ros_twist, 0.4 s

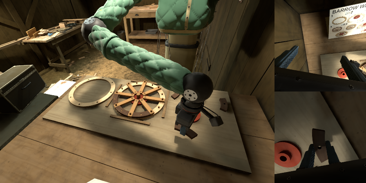R 764 160 76, 1 0 -100, 96 -28 1, 28. L 947 377 431, 20 2 -98, -24 -97 -7, 110. Camera 1092 141 531, -68 -36 -64, -40 91 -9

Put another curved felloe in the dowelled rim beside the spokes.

right_twist: {linear: {x: -0.194, y: -0.134, z: 0.009}, angular: {x: 0.01, y: 0.01, z: -0.69}}
right_gripper: {position: 0.000}
left_twist: {linear: {x: 0.000, y: -0.002, z: 0.000}, angular: {x: 0.00, y: 0.00, z: 0.00}}
left_gripper: {position: 0.110}
